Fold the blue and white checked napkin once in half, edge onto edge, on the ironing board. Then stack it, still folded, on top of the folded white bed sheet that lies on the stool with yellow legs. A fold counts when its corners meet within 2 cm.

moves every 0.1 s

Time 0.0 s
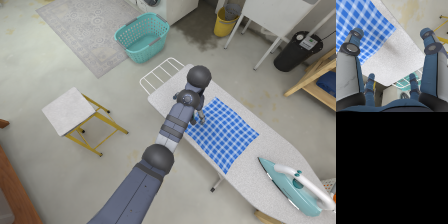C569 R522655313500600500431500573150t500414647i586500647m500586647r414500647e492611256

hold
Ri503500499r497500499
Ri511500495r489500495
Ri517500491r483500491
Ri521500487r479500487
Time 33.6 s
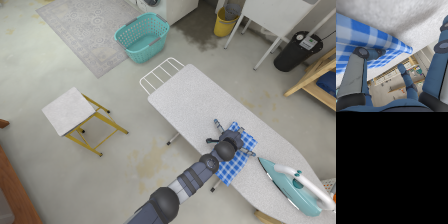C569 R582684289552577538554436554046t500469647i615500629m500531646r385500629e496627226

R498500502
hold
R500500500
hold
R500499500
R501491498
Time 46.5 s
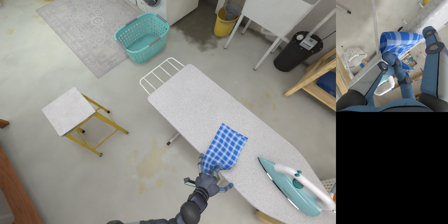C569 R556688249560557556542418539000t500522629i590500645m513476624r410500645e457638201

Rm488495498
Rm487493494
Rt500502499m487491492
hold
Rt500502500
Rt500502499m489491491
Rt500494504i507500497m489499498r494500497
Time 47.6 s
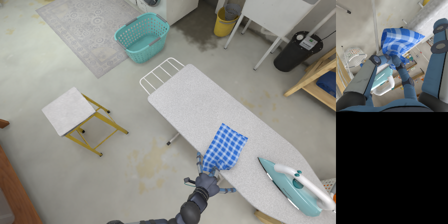C569 R556688249560557556542418539000t500498641i605500636m511497638r392500634e457638201

Rt500481506r494500495
Rt500488502i506500495m494510504
Rt500492500m496503502
Rt500498497
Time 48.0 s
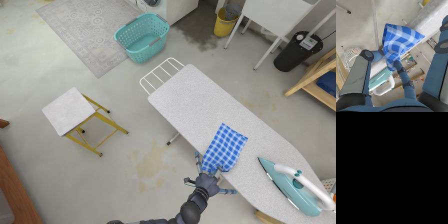C569 R556688249560557556542418539021t500479646i614500629m500517647r386500629e457638201

Rt500503499
Rt500501501m500498499
Rt500504500i498500502m500492496r502500502
Rt500507497i495500504m500486493r506500505
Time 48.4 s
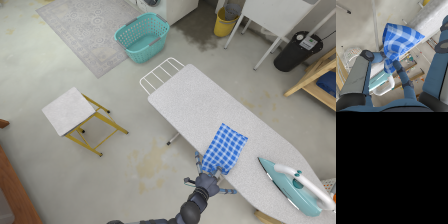C569 R556688249560557556542418539017t500482645i614500629m500514646r386500629e457638201

Rt500509496i494500505m500485492
Rt500507497i494500505r506500505
Ri494500505m500495498r506500505
Ri493500505r507500505
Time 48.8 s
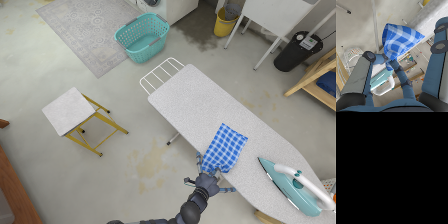C569 R556688249560557556542418539000t500488643i607500635m499504641r392500635e457638201

Rt500504499i493500505r507500505
Ri493500504m501495497r506500504
Ri493500504r506500503
Rt500505498i493500504m501494497
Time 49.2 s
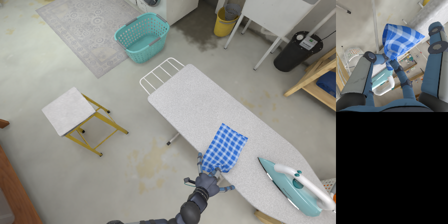C569 R556688249560557556542418539000t500489643i599500641m500504642r401500641e457638201

Ri494500503r502500501
Rt500501499i502500499m500500499r496500498
Rt500494502i513500492m500510503r489500493
Rt500489503i516500489m501518505r484500489
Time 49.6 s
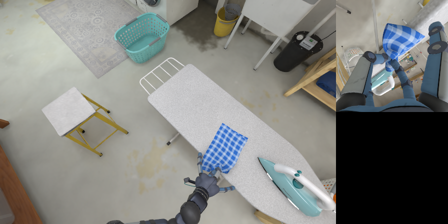C569 R556688249560557556542418539002t500488644i599500640m499506642r399500639e457638201

Rt500489503i513500491m501517505r487500490
Ri509500492
hold
Rm500502500
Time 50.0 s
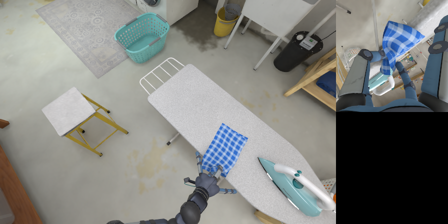C569 R556688249560557556542418539030t500477647i611500632m500523647r386500630e457638201

Ri504500496r499500499
R496500495t500497500i504500496m500503500
R492500488t500499500m500501500
R489501484t500496500m500504500
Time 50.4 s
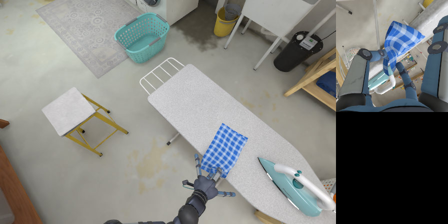C569 R553688246560557556542418539033t500475647i611500633m500524647r385500629e456638202

R488503484t500499500m500501500
R488507485t500496500m500504500
R490509488i504500496
R494506493
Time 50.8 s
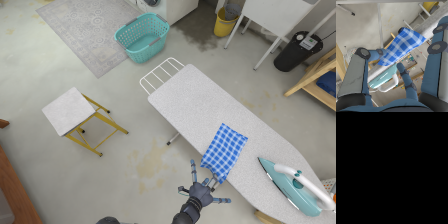C569 R549691240560557556542418539040t500471647i610500633m500528647r385500629e452637204

hold
hold
Ri504500496
hold
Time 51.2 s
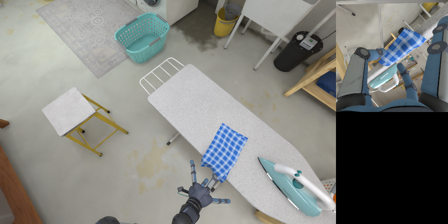C569 R548691240560557556542418539042t500471647i610500633m500529647r385500629e452637204

hold
hold
Ri504500496
R504502497502501500500t500497500m500503500
R510506492506504501500t500494500m500506500
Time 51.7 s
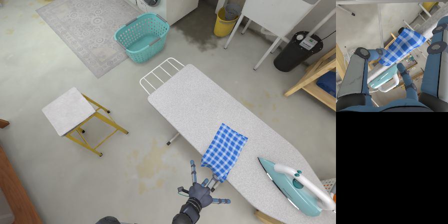C569 R549691240560557556542418539042t500471647i610500633m500529647r385500629e453637204

R516507490509506502500
R519508491511506503500i504500496
R522507496509505503500
R521503503506504503500
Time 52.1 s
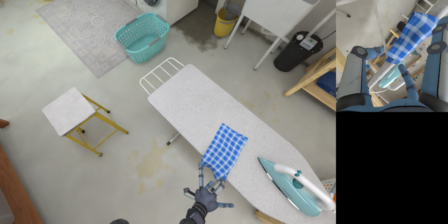C569 R558694236563551559548415522053t500465647i610500634m500534647r385500629e462638202

R518500508504502502500
R516500510502501502500i504500496
R513497509t500504500i505500495m500496500
R505493506499500499500t500503499i505500496m500496499r501500501
